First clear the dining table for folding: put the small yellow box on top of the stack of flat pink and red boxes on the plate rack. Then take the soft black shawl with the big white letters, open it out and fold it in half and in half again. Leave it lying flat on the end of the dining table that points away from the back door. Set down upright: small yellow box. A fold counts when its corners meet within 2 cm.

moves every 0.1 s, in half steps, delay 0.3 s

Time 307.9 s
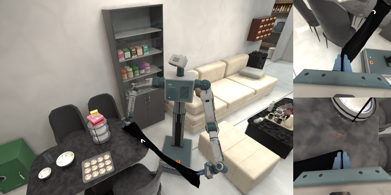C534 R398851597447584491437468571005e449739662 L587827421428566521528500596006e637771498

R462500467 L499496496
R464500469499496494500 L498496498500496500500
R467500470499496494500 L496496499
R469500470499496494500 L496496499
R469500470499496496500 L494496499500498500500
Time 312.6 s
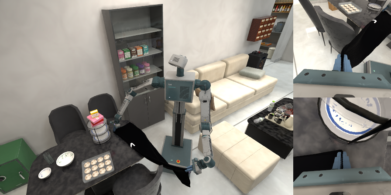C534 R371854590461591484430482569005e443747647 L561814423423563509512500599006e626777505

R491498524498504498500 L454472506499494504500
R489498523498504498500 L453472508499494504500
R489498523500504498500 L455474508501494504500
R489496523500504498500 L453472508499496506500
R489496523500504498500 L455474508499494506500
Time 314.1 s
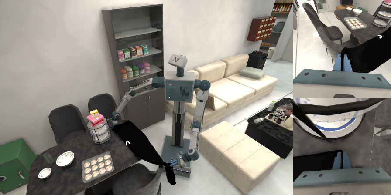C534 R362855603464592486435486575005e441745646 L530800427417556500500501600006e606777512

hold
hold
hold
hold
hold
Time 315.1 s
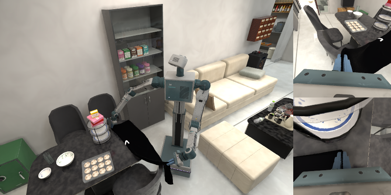C534 R360855606465593486436487576005e441745645 L524797428416554498498500600006e602777513

hold
hold
hold
hold
hold
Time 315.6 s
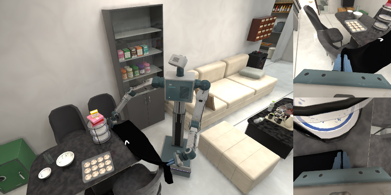C534 R360855606465593486436487576005e441745645 L523797427416554498498500600006e602776513

hold
hold
hold
hold
hold
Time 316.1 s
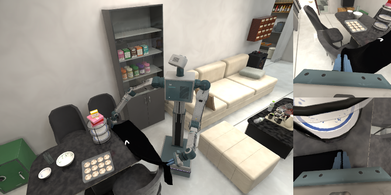C534 R360855606465593486436487576005e441745645 L523797427416554498498500600006e602776513

hold
hold
R503496503500502500500 L487492497500496502500
R503496503500504500500 L471488490498494502500
L458484485499494504500
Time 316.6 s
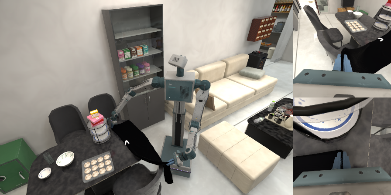C534 R360855606465593486436487576005e441745645 L523797427416554498498500600006e602776513

R500498502498504498500 L453484482499494504500
R500498502498506498500 L453484482499492504500
L455486483499492504500
R502496502498506500500 L455484483499492504500
L456484485501492504500
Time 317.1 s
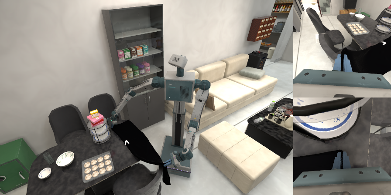C534 R360855606465593486438488578005e441745645 L516795425415553495495501600006e598774511

R501496504498504500500 L455484483500492502500
R501496504498504498500 L458484485498492502500
R501496504498506498500 L456486487498492502500
L459484489499492504500
R502496502498504500500 L459486491
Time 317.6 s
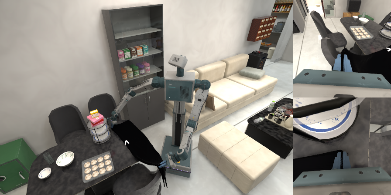C534 R360855606465593487440489579005e441745645 L507793421414551491490500599006e592769508

R502494502498504500500 L459484491498494502500
R502496502498504500500 L459486491498492502500
R502496502498504500500 L459486491498492502500
R502496502498504500500 L459486493500492502500
R502496502498504500500 L460486494500492502500
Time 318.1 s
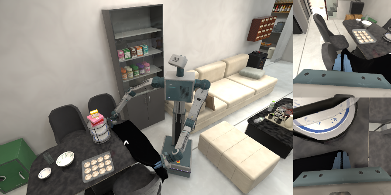C534 R360855606465593487443490581005e441745645 L497791418414549487485501599006e586763506

R500496502498504498500 L459486493500492502500
R501496504498504498500 L461488492499492504500
R502496502498506498500 L459486493499494504500
R502496502 L464488494498494502500
L474488495
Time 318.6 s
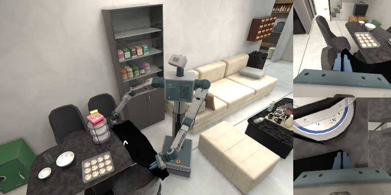C534 R360855606465593486445492583005e441745645 L486788416414548481479500598006e581758504

L489492498500496500500
hold
hold
hold
hold
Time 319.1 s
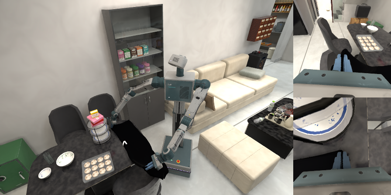C534 R360855607465593486447492584005e441745645 L480787414415547478476501597006e577751501

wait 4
R502500502
R504504501500500500510
R504506501500500500505
hold
hold
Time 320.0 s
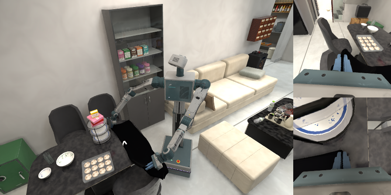C534 R360856607465593486447492584005e441745645 L480787414415547478475501597006e577752501

R500496502500500502504
R499494504
R498494509500500500519
R496494511
R497496513500502500521
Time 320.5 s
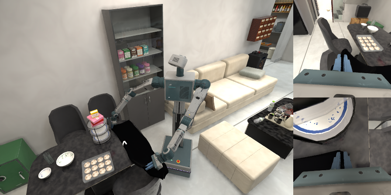C534 R360857607465593486446492584010e442747645 L480787414415547478475501597006e577752501

R496496511
R496496511500500500510
R496496511
R496496511
R498496509
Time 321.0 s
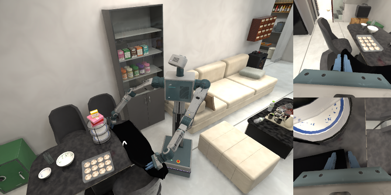C534 R358857609465593487447492584046e441746644 L480787414415547478475501597006e577752501

R501494506
R506478507
R512462508500500502500
R521452512502498502500
R532454514505496503500
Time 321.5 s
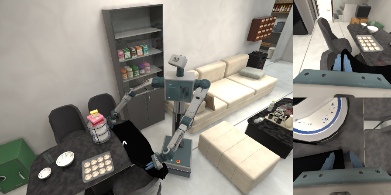C534 R357857610466593487447492584047e441747644 L480787414415547478475501597006e577752501

R551468519511490504500
R567482524520484506500
R580492528524480507500
R582492529526478509500
R583494531526478509500
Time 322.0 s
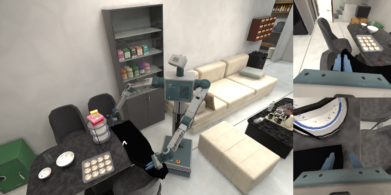C534 R364849613464593490444487582047e438733651 L480787414415547478475501597006e577752501

R583492531526478509500
R583494533526480509500
R583494533526480509500
R581494533526478509500
R581492531528478508500
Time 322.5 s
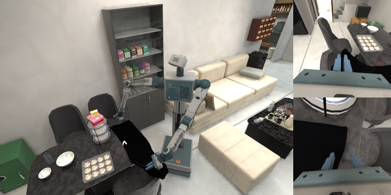C534 R381848620459591502433468567047e436723656 L480787414415547478475501597006e577751501

R583492531528478508500
R578492528526480509500
R556494521518486506500
hold
R507498505
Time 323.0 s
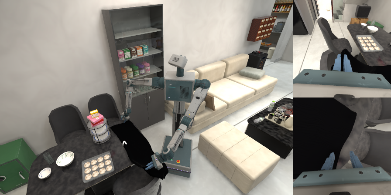C534 R398847626452587513426452547047e440721661 L480787414415547478475501597006e577751501

R500498502
hold
hold
hold
R510502508495514497500
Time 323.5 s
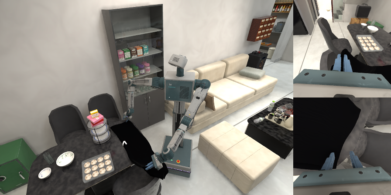C534 R403847629449585515425448541047e443723665 L480787414415547478475501597006e577751501

R517506513488526492500
R522510518483536489500
R522510518483538487500
R522510518483540487500
R522510518483540487500
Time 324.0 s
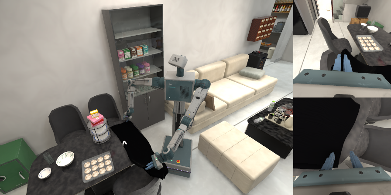C534 R405848630453587517428451550047e443722665 L480787414415547478475501597006e577751501

R522510518482538485500
R520510518482536483500
R520508518482536482500
R518508517484534481500
R513504512489524488500
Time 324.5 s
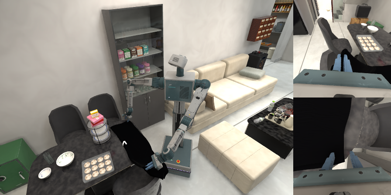C534 R409851633467593517443466575047e441720664 L480787414415547478475501597006e577751501

hold
R504496501498504498500
R502496502
hold
hold
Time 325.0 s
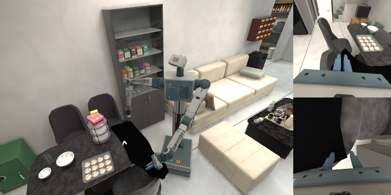C534 R411853636479597513455479587047e440717663 L480787414415547478475501597006e577751501

R511498494499490496505
R519500484498480492511
R527502476497472488500
R529502473497470488517
R529502473497470488500
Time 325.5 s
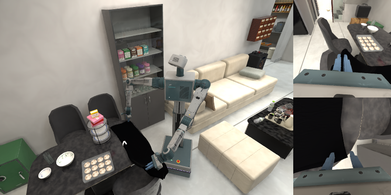C534 R412853636480597513454479586047e439717663 L480787414415547478475501597006e577751501

R529502475497472488510
R527504476497472488500
R527504476497472486506
R527502476497470486500
R527502476497472488500
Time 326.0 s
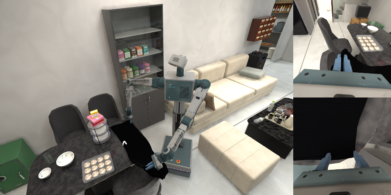C534 R418854629487599507433486573070e440719663 L480787414415547478475501597006e577751501

R521500483498480492500
hold
hold
hold
R500502502500502500500
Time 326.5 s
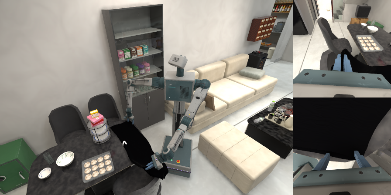C534 R423856624494600504420493559076e442721664 L480787414415547478475501597006e577751501

R500508502
R502512502500504500500
R502512502
R502512500
R502512500500502500500
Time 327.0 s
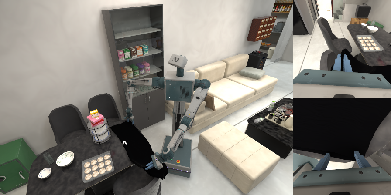C534 R423857624495600504420494560076e442723664 L480787414415547478475501597006e577751501

R502508502500502500497
hold
hold
R500504500500500500496
hold
